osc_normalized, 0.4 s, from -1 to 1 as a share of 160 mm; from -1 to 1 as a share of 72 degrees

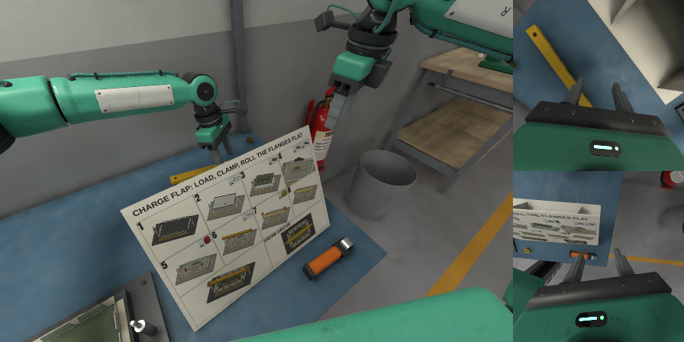R 474 -246 1180, 5 5 -100, 64 -77 -1, 55. L 604 -4 989, -11 -19 -98, -89 45 1, 55. Base. Head -10 45. Camera 135 -15 1398, 69 -12 -71, -17 -98 0

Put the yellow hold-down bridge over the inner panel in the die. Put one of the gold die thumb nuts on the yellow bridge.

[0.630, 0.225, -0.185, 0.054, -0.070, 0.032, -0.01, 0.366, 0.057, -0.234, 0.125, -0.026, 0.385, 0.01, -0.001, 0.002, 0.000, 0.000, 0.000]
